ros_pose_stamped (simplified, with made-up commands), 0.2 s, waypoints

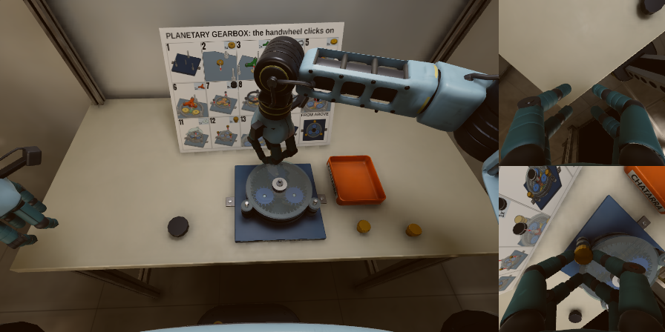R 460 -54 95, 0 0 -100, -77 -63 0, 20, tips 19 -15 130, 19 20 131, -19 6 127, -19 -4 127. L 290 371 134, 0 0 -100, -65 -76 0, 28, tips 19 22 131, 19 -23 131, -19 -22 131, -19 21 131. Base. Head -1 56. Camera 125 1 538, 56 -1 -83, -2 -100 0
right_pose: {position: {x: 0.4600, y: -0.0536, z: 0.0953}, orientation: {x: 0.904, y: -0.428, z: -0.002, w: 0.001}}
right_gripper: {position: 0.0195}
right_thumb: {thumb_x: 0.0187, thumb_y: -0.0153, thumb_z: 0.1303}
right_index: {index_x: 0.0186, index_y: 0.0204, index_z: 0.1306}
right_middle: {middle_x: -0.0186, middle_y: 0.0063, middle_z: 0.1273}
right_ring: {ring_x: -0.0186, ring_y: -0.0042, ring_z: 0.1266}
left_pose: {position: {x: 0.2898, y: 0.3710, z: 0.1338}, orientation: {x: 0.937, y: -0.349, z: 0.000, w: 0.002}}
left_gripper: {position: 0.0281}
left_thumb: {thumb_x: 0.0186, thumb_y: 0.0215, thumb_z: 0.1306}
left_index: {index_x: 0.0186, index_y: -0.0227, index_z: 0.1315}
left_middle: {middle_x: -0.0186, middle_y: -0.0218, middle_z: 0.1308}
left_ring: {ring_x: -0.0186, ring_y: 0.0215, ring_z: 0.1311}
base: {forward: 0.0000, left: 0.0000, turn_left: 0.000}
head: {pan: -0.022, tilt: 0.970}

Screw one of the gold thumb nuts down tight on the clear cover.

right_pose: {position: {x: 0.4719, y: -0.0514, z: 0.0957}, orientation: {x: 0.712, y: -0.702, z: 0.002, w: -0.001}}
right_gripper: {position: 0.0046}
right_thumb: {thumb_x: 0.0191, thumb_y: 0.0048, thumb_z: 0.1213}
right_index: {index_x: 0.0186, index_y: -0.0086, index_z: 0.1176}
right_middle: {middle_x: -0.0186, middle_y: -0.0114, middle_z: 0.1171}
right_ring: {ring_x: -0.0186, ring_y: 0.0119, ring_z: 0.1176}
left_pose: {position: {x: 0.2894, y: 0.3706, z: 0.1341}, orientation: {x: 0.937, y: -0.349, z: 0.000, w: 0.002}}
left_gripper: {position: 0.0283}
left_thumb: {thumb_x: 0.0186, thumb_y: 0.0223, thumb_z: 0.1306}
left_index: {index_x: 0.0186, index_y: -0.0228, index_z: 0.1314}
left_middle: {middle_x: -0.0186, middle_y: -0.0220, middle_z: 0.1309}
left_ring: {ring_x: -0.0186, ring_y: 0.0215, ring_z: 0.1310}
base: {forward: 0.0000, left: 0.0001, turn_left: 0.000}
